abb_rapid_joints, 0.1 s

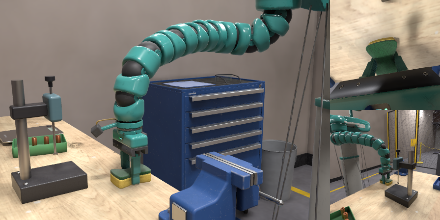R joints 37 32 -30 -4 5 -25 21, 730 -121 15, 0 0 -100, 0 -100 0, 44. Torso joints 725. Camera 1131 670 371, -53 -82 -20, -84 54 -1
MoveAbsJ [37.4,32.0,-29.7,-4.4,4.9,-25.2,20.6], vmax, fine, tool0;
g_MoveTo 44.4;
Set_torso [725.0];

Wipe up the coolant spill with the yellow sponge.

MoveAbsJ [35.3,31.7,-29.2,-4.2,4.4,-25.3,22.0], vmax, fine, tool0;
g_MoveTo 41.7;
